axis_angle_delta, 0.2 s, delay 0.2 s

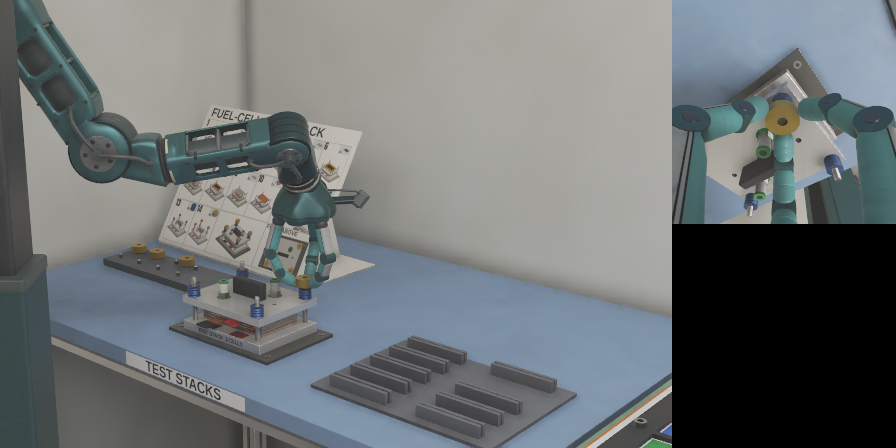R 160 -453 93, 0 0 -100, -96 29 0, 29, tips 0 -24 151, 19 11 150, -19 11 151. Base. Camera -1459 -525 641, 96 1 -27, 2 -100 0

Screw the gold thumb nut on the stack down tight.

position: 0.2 0.0 -0.1; rotation: 0.00 0.00 1.00 46.7; gripper: 3.3; thumb: 0.0 0.1 0.1; index: 0.3 0.3 0.2; middle: 0.0 0.0 0.2
base: 0.0 0.0 0.0
